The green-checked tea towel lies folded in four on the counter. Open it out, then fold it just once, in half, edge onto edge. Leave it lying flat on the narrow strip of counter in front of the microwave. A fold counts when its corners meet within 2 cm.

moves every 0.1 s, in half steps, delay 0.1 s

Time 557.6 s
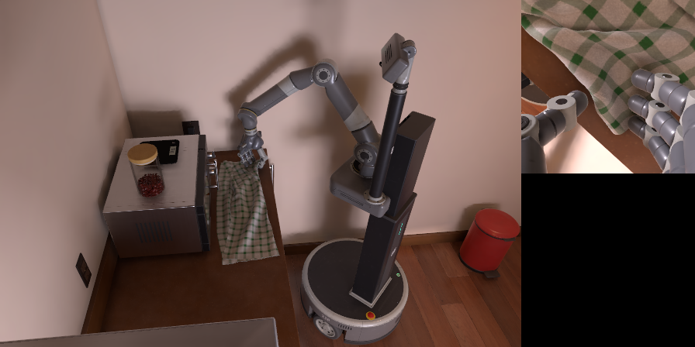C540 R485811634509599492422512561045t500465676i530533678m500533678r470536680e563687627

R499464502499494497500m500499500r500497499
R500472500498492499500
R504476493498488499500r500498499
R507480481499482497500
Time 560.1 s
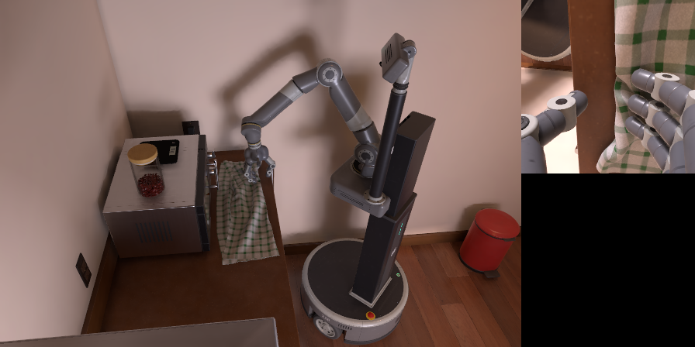C540 R493809608514599501402514490045t500465676i530533678m500533678r470533678e565683619

R500506500
R500510500
R502512501
R503512499
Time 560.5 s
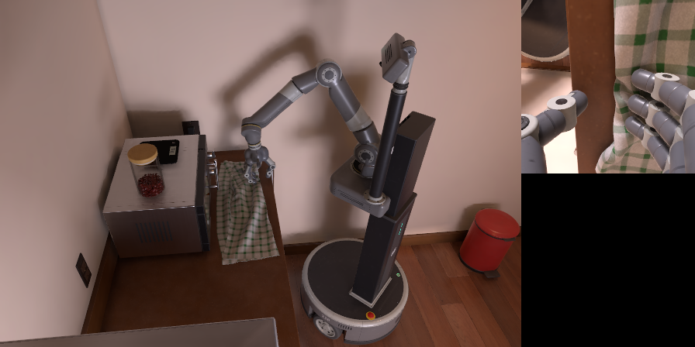C540 R493811608514599500402514490045t500465676i530533678m500533678r470533678e564683619

R501508498
R500506500
hold
R500500500
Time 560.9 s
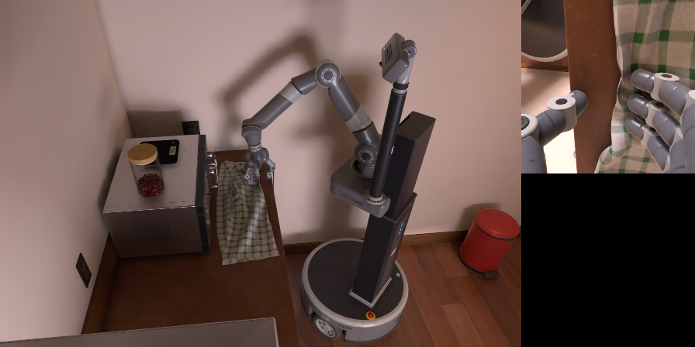C540 R493812608514599501401514490044t500465676i530533678m500533678r470533678e563684619

hold
Rm500501500
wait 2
Rr500501501
R502500501
R502502501
R504504500
R508504502r500501500
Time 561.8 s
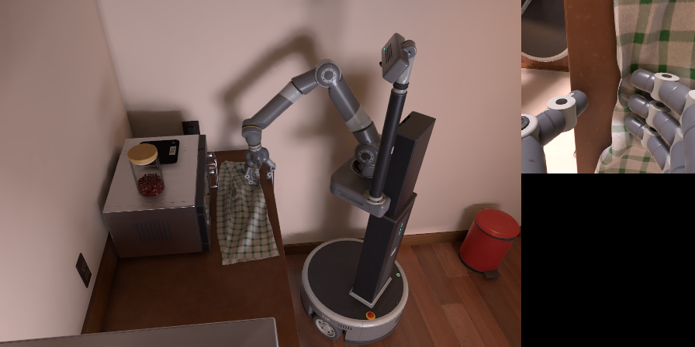C540 R493812608513599501401513490045t500465676i530533678m500533678r470533678e564684619

R511502501
R514504503
R517504502
R519504503m500499500
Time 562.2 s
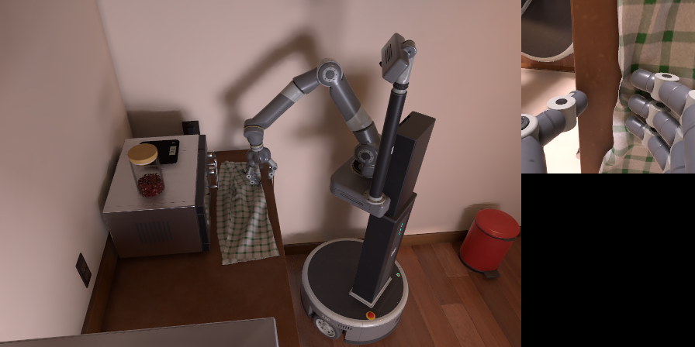C540 R495813608513599501401513490045t500465676i530533678m500533678r470534678e565683619

R519504503
R520504501
R520504501r500499500
R520504501
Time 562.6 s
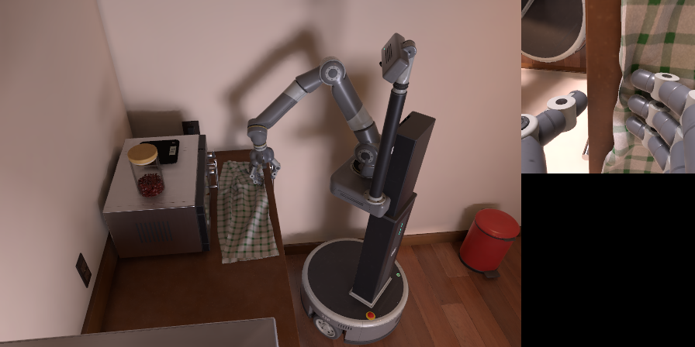C540 R499813608513599501401513490045t500465676i530533678m500533678r470534678e568681619

R518504500
R515504501
R512504502i500500499
R511504501
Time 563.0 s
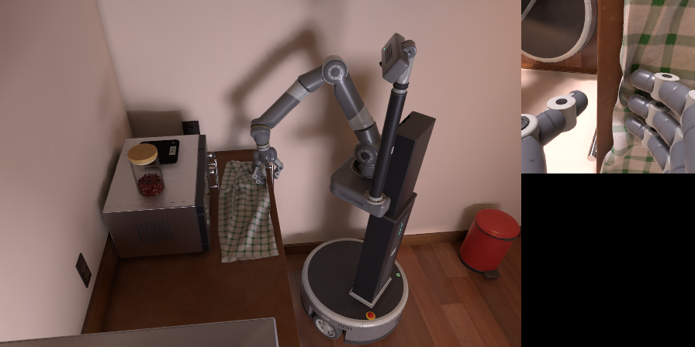C540 R502813608513599500401513490045t500465676i530533678m500533678r470533678e570680618

R508504502
R504504500
Ri500500501
hold
hold
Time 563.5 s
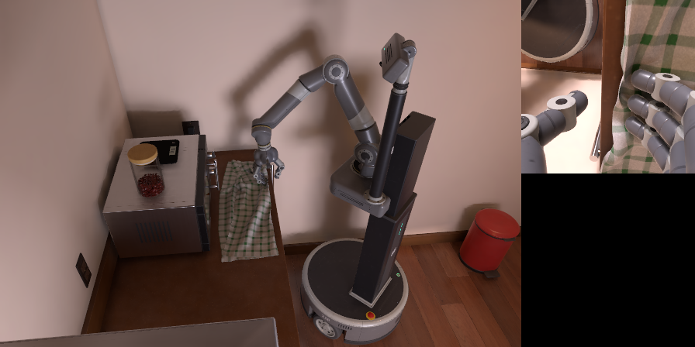C540 R503813609513599501401513490045t500465676i530533678m500533678r470533678e571679618

R500494500500500500500
R498488499
R495478497497498501500
R489470499
R487468500498500504500
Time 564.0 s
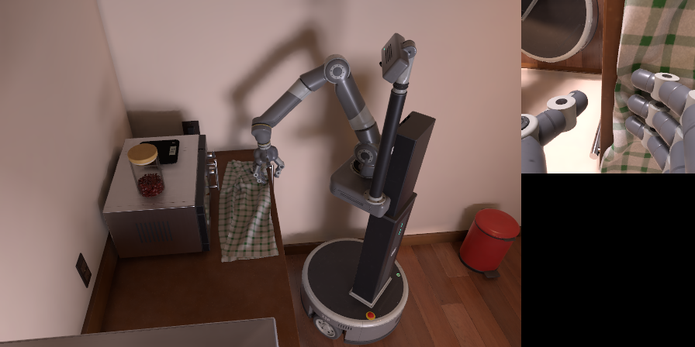C540 R503811608513599500401513489044t500465676i530533678m500533678r470533678e572678617

R486472497499500506500
R478474495501500507500
R466478492499500511500
R455482486497500514500
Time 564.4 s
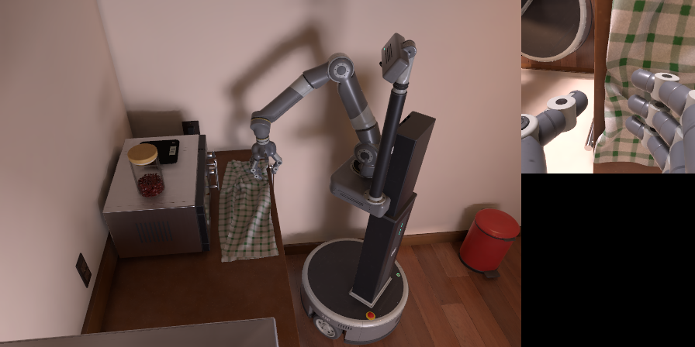C540 R499803608508600500401508489044t500465676i530533678m500533678r470533678e575677616

R448482482498500517500
R446486483498500517500
R447492486499500515500
R452498489500500513500
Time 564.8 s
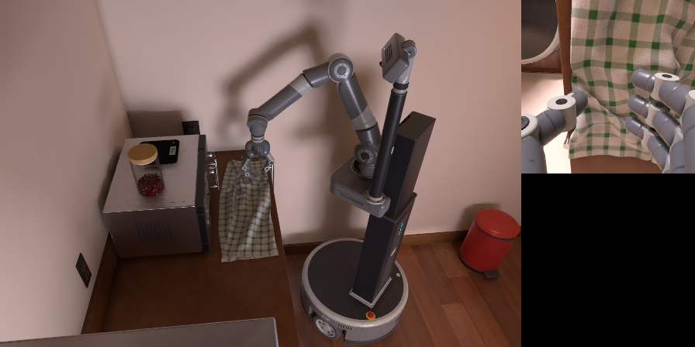C540 R487799604497600498401497489044t500465676i530533678m500533678r470533678e574677615

R455500490498500512500
R457504491499500511500
R461508493499500511500
R472510492
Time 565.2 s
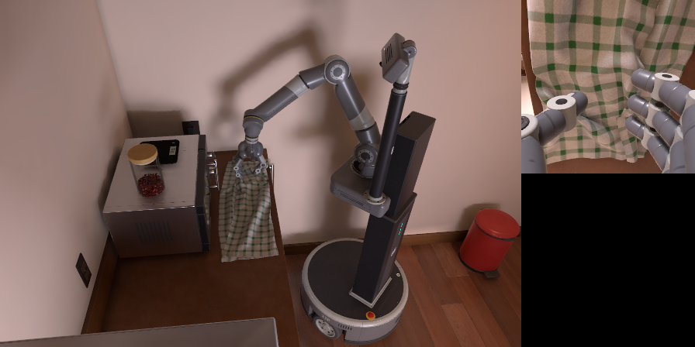C540 R477799602488599498401488489044t500465676i530533678m500533678r470533678e570679616

R482508495499500506500
hold
hold
hold
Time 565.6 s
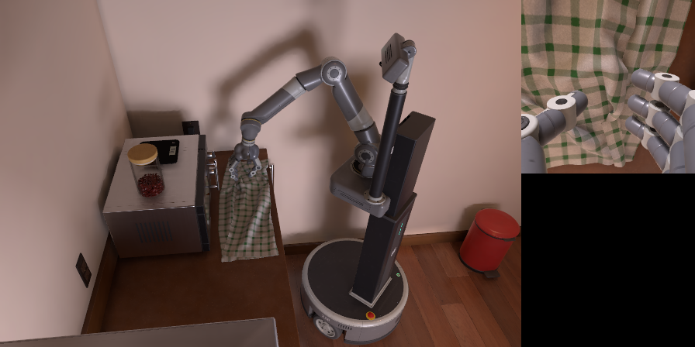C540 R472801601484599497402484489044t500465676i530533678m500533678r470533678e568680616

hold
R494504503
R489508508t500503500i500498500m500498500r500498500
R484514510i500497500r500497500
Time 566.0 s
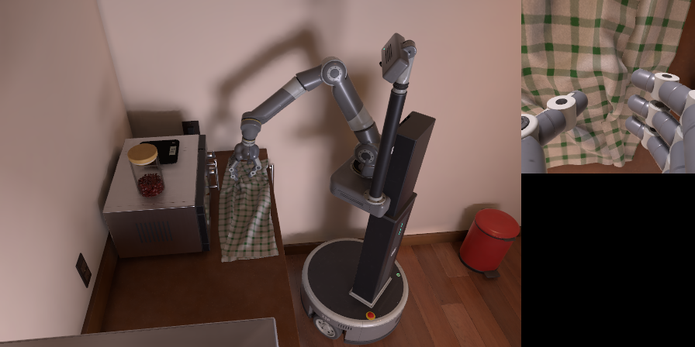C540 R472801601484599497402484489044t500465676i530533678m500533678r470533678e568681616

R482518509502500501500i500498500r500498500
R482520509t500503500i500497500m500497500r500497500
R485518508m500498500r500498500
R493518505t500502500i500497500m500497500r500497500
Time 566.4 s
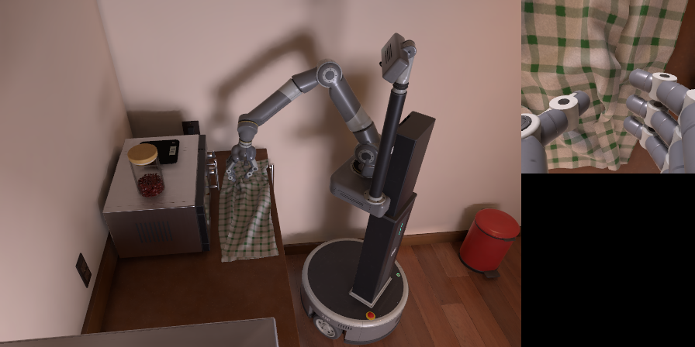C540 R468805603484599498402484489039t500468676i530531678m500530678r470530678e564683618

R496516503t500503500m500499500
R497516501t500502500m500498500
R499516502t500503500i500498500r500498500
R502512501t500501500r500499500
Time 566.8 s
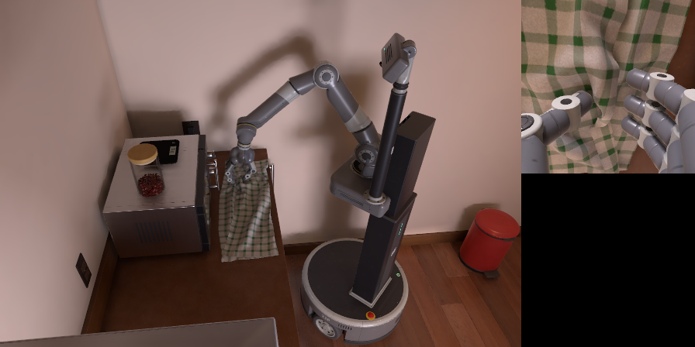C540 R467808604484599498402484489035t500470676i530528678m500528678r470528678e561685618

R502506501t500503500i500498500m500499500r500498500
R500502500t500499500i500499500r500499500
Rt500499500
Ri500501500
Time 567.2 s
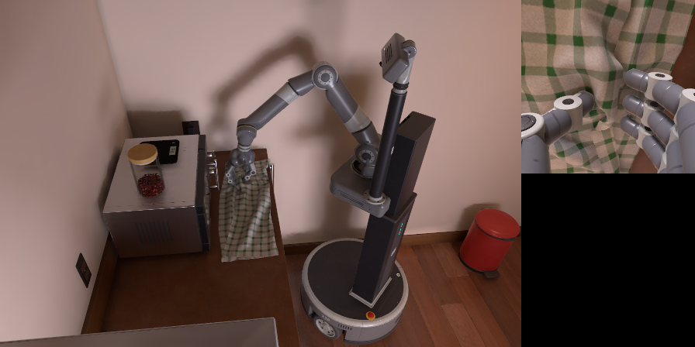C540 R467811604484599498402483489031t500472676i530526678m500527678r470526678e560686619

Rr500501500
Rt500501500i500498500m500499500r500498500
Ri500499500r500499500
Rt500501500
Rt500502500i500499500r500499500
Rt500500501
Rt500501500
Rt500504499i500498500m500498500r500498500
Rt500503500i500497500m500496500r500498500
Rt500503499i500499500m500499500r500499500
Rt500500501i500499500
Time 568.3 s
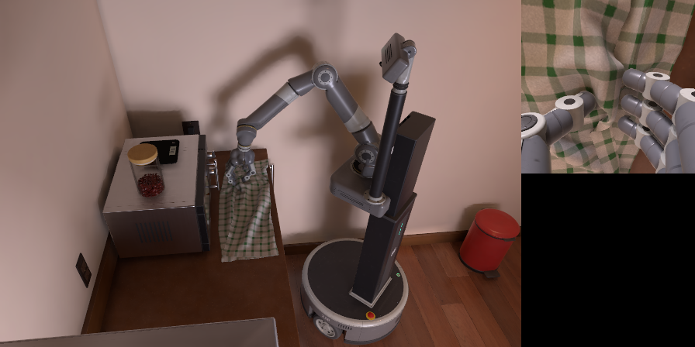C540 R466811604484599498402483489028t500474676i530524678m500525678r470524678e560686619

Rt500501500i500499500m500499500r500499500
Rt500500501m500500501
Rt500501500m500499500
Rt500505498i500498499m500498499r500498499
Rt500501500i500501500m500499500r500501500
Rt500504499i500499500m500498500r500499500
Rt500506498i500497499m500497499r500497499
Rt500508497i500495499m500495499r500495499
Rt500498501i500501500m500501500r500501500
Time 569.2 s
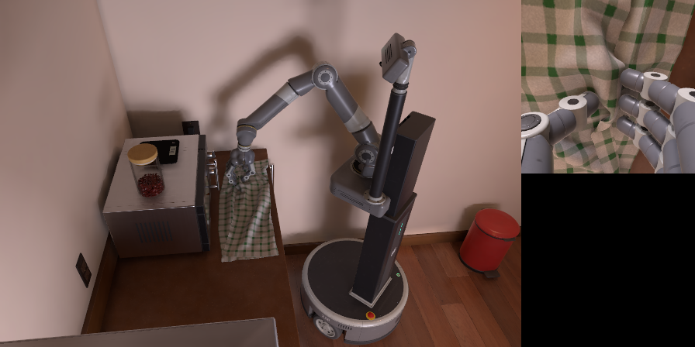C540 R466811604484599498402483489021t500478675i530521678m500522678r470522678e560686619

Rt500499501i500500501m500500501r500501501
Rt500502500i500499500m500498500r500499500
Rt500507498i500496499m500496499r500496499
Rm500496499
Rt500506498i500497499m500496499r500497499
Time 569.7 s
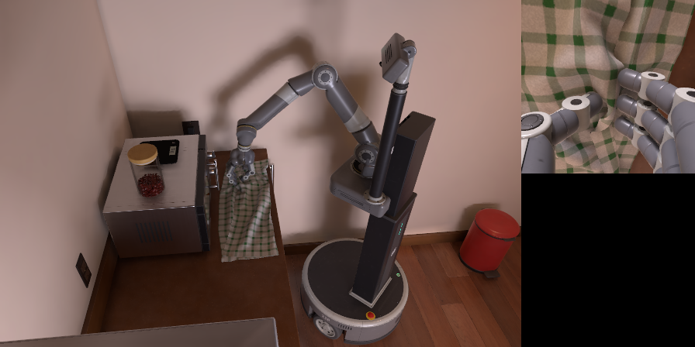C540 R466811604484599498402483489012t500483674i530518677m500518677r470519677e560686619

Ri500498500r500498500
Ri500498500r500498500
Rt500502500i500498500m500498500r500498500
Rt500502500i500498500r500498500
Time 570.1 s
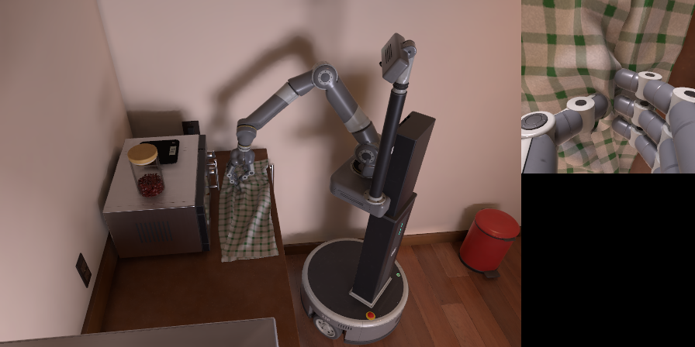C540 R466811604484599498402483489004t500488672i530515677m500515677r470516676e560686619

Rm500498500
Rt500502500i500498500m500498500r500498500
Rt500502500m500497500
Rt500502500i500498500r500498500
Rt500503500i500498500m500497499r500498500
Rm500497499
Rt500503499i500498500m500496499r500498500
Rt500503499r500498500
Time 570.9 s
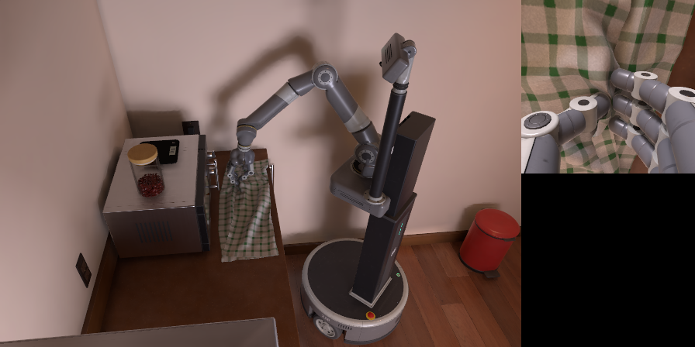C540 R466811604484599498402483489000t500491673i530511676m500514678r470511676e560686619

Ri500498500m500495499
Rt500504499
Rr500499500
Ri500499500m500494498r500499500
Rt500505498r500498500
R500496500499500502500i500499500
R500492500
R502486501498500504500
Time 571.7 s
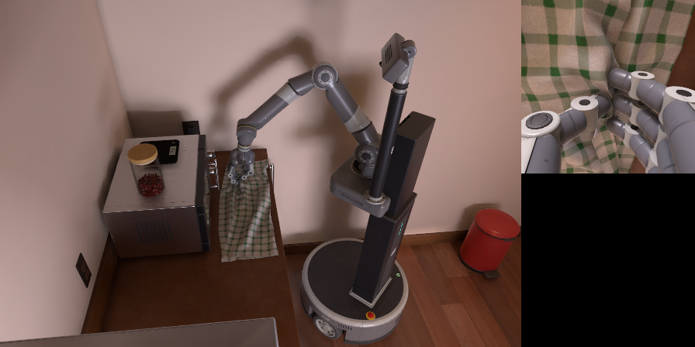C540 R466810604483599497402483489000t500491674i530509676m500514678r470509677e561686619

R502482501500500504500i500499500
R501478503500500504500m500493498
R499476502499500506500
R499476502499500506500
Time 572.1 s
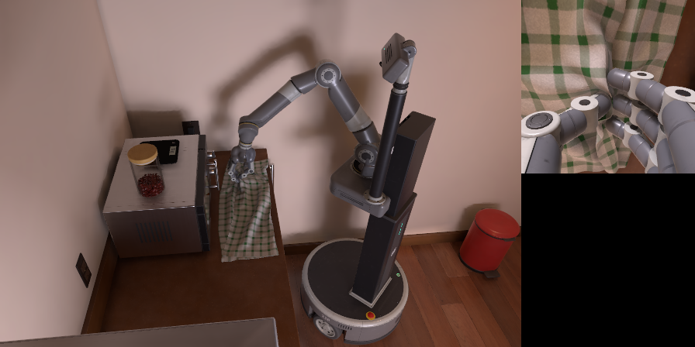C540 R467806604480598497403480489000t500491674i530508676m500514678r470508677e564684618

R503478499499500506500
R503480499499500506500
R501480503498500508500
R499480502498500508500
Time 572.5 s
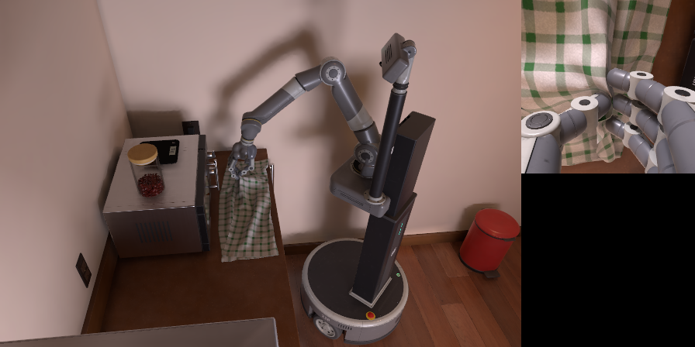C540 R467801604475597497404475489000t500491674i530507676m500514678r470508677e568681618

R498480499499500511500
R497480496500500513500
R495480497499500515500
R492480498498500517500
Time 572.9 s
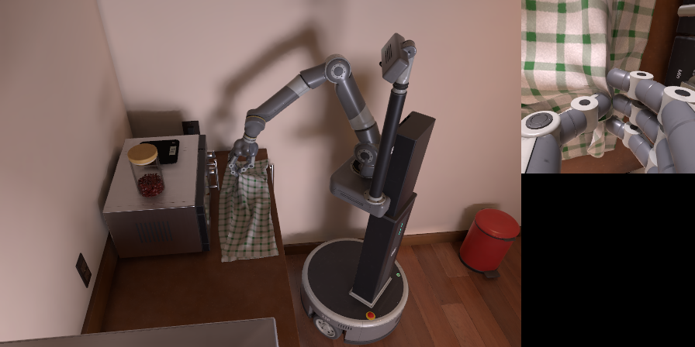C540 R466797604469595496406468489000t500491674i530507676m500514678r470508677e573678617

R492482498499500515500
R493484496498500512500
R495490497499500511500
R496494500498500508500
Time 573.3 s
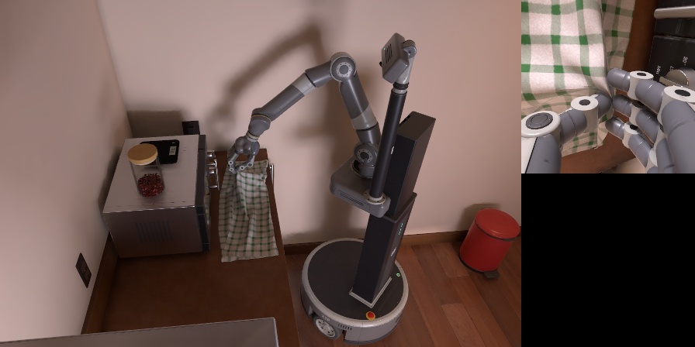C540 R464793604458591495410458489000t500491674i530507676m500514678r470508677e577675616

hold
R499498502
hold
hold
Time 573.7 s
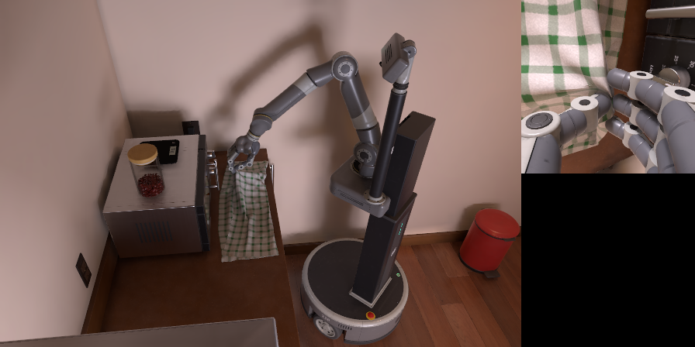C540 R463792603454588494412453490000t500491674i530507676m500514678r470508677e579675616

hold
hold
hold
hold
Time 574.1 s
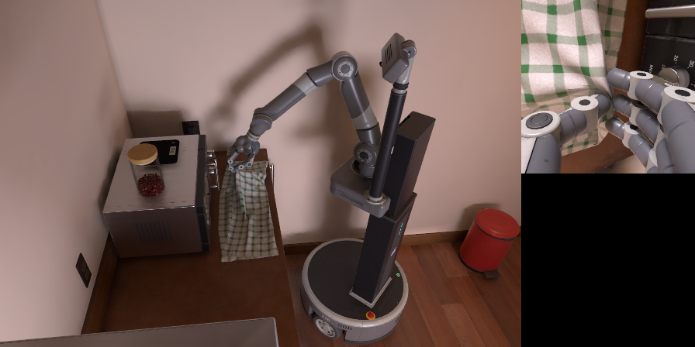C540 R463792603454588494412453490000t500491674i530507676m500514678r470508677e578675616

hold
hold
hold
hold
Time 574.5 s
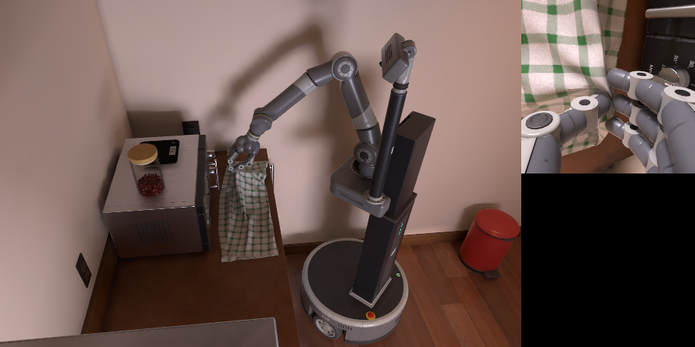C540 R463792603454588494412453490000t500491674i530507676m500514678r470508677e578675616

hold
hold
R496500498501500503500
R492502498
